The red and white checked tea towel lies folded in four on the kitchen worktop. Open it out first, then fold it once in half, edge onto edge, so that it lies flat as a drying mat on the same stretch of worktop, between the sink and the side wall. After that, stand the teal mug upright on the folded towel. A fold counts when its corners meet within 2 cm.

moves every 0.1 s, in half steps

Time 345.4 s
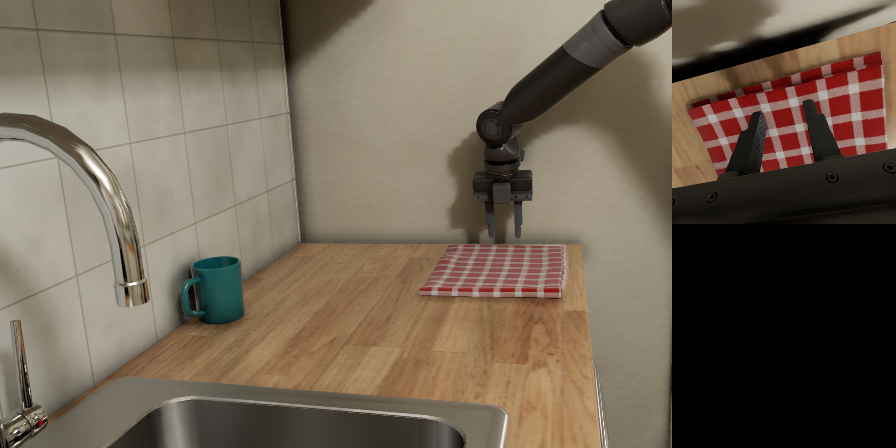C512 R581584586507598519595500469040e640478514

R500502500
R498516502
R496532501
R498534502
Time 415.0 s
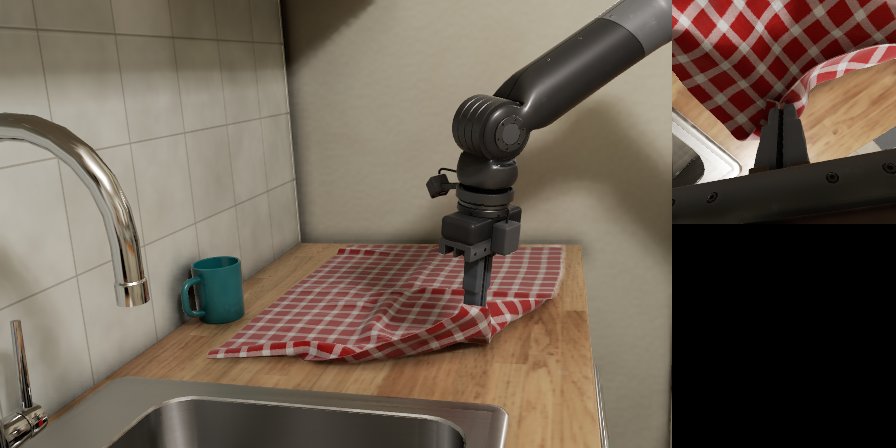C512 R542576460490599512569498572002e634481483

R546508443511464506500
R542520444511464506500
R535534449512468504500
R527538460510472504500
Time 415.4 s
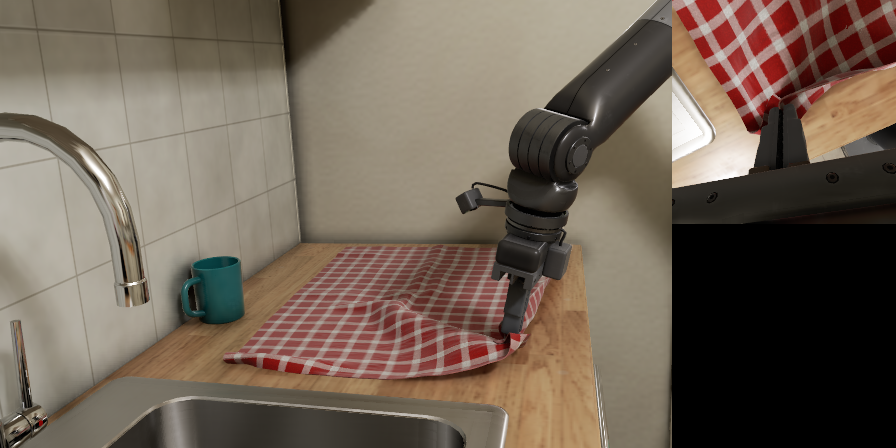C512 R550581449483597517549493587002e640479478

R516528476506482503500
hold
hold
hold
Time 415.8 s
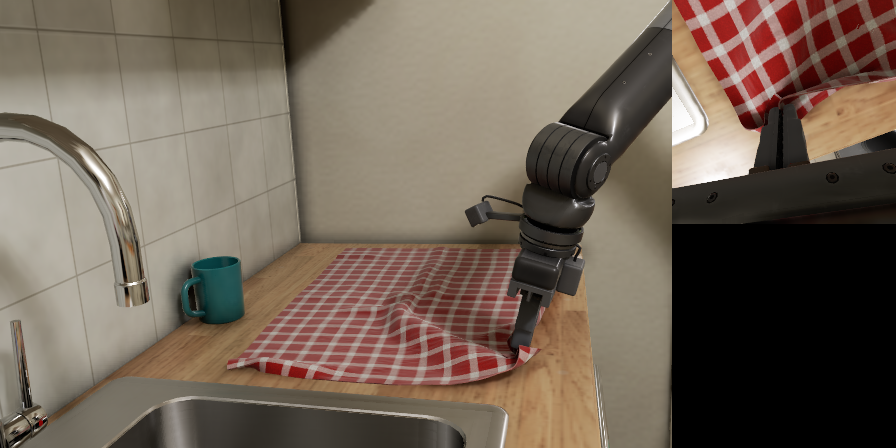C512 R551584447481597518544492589002e640479477

hold
hold
R500500500500500500527
hold
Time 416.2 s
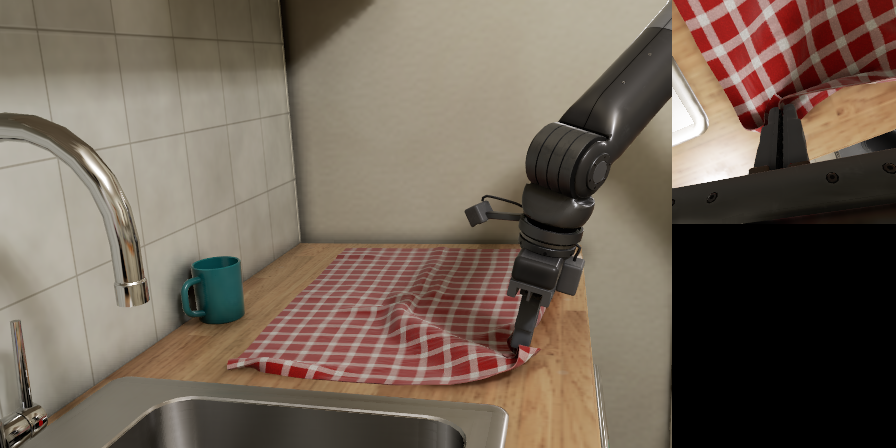C512 R551584447481597518545492589002e640479477

hold
hold
hold
hold
